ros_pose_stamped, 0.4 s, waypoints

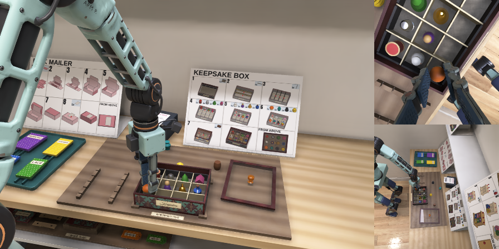R 450 -56 79, 0 0 -100, -56 -83 0, 27. Base. Camera -121 -385 626, 82 31 -48, 36 -93 2
pose: {position: {x: 0.4503, y: -0.0556, z: 0.0792}, orientation: {x: -0.956, y: 0.294, z: 0.000, w: 0.001}}
gripper: {position: 0.0273}
base: {forward: 0.0000, left: 0.0000, turn_left: 0.000}

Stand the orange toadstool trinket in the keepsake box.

pose: {position: {x: 0.4498, y: -0.0551, z: 0.0650}, orientation: {x: -0.956, y: 0.294, z: 0.000, w: 0.001}}
gripper: {position: 0.0426}
